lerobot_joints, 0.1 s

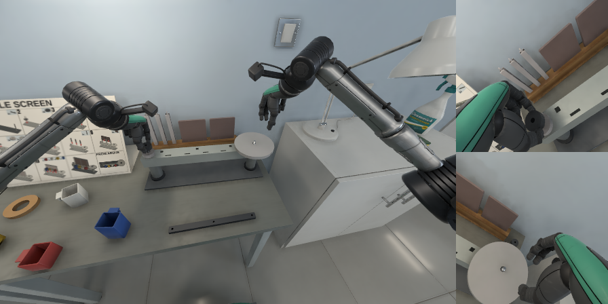R joints 79 47 -47 104 52 -92 43, 594 -205 242, 0 0 -100, 100 -2 0, 42, tips 15 18 124, 24 76 125, 6 76 125, -10 40 66, -21 39 60. L joints 67 45 -45 104 45 -85 40, 604 195 167, 0 0 -100, -100 2 0, 17, tips 15 -25 124, 15 -68 126, 6 -45 63, -11 -43 56, -22 -42 50. Torso joints 182. Base. Head -8 30. Camera 179 -12 493, 74 -12 -66, -14 -99 3
{"right_j1.pos": 79.0, "right_j2.pos": 46.7, "right_j3.pos": -47.4, "right_j4.pos": 103.9, "right_j5.pos": 52.4, "right_j6.pos": -91.8, "right_j7.pos": 42.6, "right_grip.pos": 44, "right_thumb_x.pos": 15.3, "right_thumb_y.pos": 18.2, "right_thumb_z.pos": 123.9, "right_index_x.pos": 23.6, "right_index_y.pos": 75.6, "right_index_z.pos": 125.3, "right_middle_x.pos": 6.3, "right_middle_y.pos": 75.5, "right_middle_z.pos": 125.4, "right_ring_x.pos": -10.3, "right_ring_y.pos": 40.2, "right_ring_z.pos": 65.8, "right_little_x.pos": -21.4, "right_little_y.pos": 38.7, "right_little_z.pos": 60.0, "left_j1.pos": 67.3, "left_j2.pos": 44.6, "left_j3.pos": -45.3, "left_j4.pos": 103.5, "left_j5.pos": 44.7, "left_j6.pos": -84.6, "left_j7.pos": 40.2, "left_grip.pos": 17, "left_thumb_x.pos": 14.6, "left_thumb_y.pos": -24.7, "left_thumb_z.pos": 124.0, "left_index_x.pos": 15.1, "left_index_y.pos": -68.2, "left_index_z.pos": 125.6, "left_middle_x.pos": 6.3, "left_middle_y.pos": -44.6, "left_middle_z.pos": 63.1, "left_ring_x.pos": -10.6, "left_ring_y.pos": -43.0, "left_ring_z.pos": 56.0, "left_little_x.pos": -22.3, "left_little_y.pos": -42.1, "left_little_z.pos": 50.5, "t1.pos": 182.1, "forward.pos": 0.0, "left.pos": 0.0, "turn_left.pos": 0.0, "pan.pos": -8.0, "tilt.pos": 30.0}

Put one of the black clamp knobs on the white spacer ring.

{"right_j1.pos": 79.0, "right_j2.pos": 46.7, "right_j3.pos": -47.4, "right_j4.pos": 103.9, "right_j5.pos": 52.4, "right_j6.pos": -91.8, "right_j7.pos": 42.6, "right_grip.pos": 44, "right_thumb_x.pos": 15.4, "right_thumb_y.pos": 18.1, "right_thumb_z.pos": 123.9, "right_index_x.pos": 23.8, "right_index_y.pos": 75.9, "right_index_z.pos": 125.3, "right_middle_x.pos": 7.0, "right_middle_y.pos": 75.5, "right_middle_z.pos": 125.2, "right_ring_x.pos": -10.3, "right_ring_y.pos": 40.1, "right_ring_z.pos": 65.7, "right_little_x.pos": -21.2, "right_little_y.pos": 38.7, "right_little_z.pos": 60.0, "left_j1.pos": 67.3, "left_j2.pos": 44.5, "left_j3.pos": -45.3, "left_j4.pos": 103.5, "left_j5.pos": 44.6, "left_j6.pos": -84.6, "left_j7.pos": 40.1, "left_grip.pos": 2, "left_thumb_x.pos": 15.5, "left_thumb_y.pos": -35.7, "left_thumb_z.pos": 121.4, "left_index_x.pos": 16.1, "left_index_y.pos": -57.6, "left_index_z.pos": 122.6, "left_middle_x.pos": 6.3, "left_middle_y.pos": -44.6, "left_middle_z.pos": 63.0, "left_ring_x.pos": -10.3, "left_ring_y.pos": -42.8, "left_ring_z.pos": 55.9, "left_little_x.pos": -21.9, "left_little_y.pos": -42.1, "left_little_z.pos": 50.4, "t1.pos": 182.1, "forward.pos": 0.0, "left.pos": 0.0, "turn_left.pos": 0.0, "pan.pos": -7.9, "tilt.pos": 30.0}
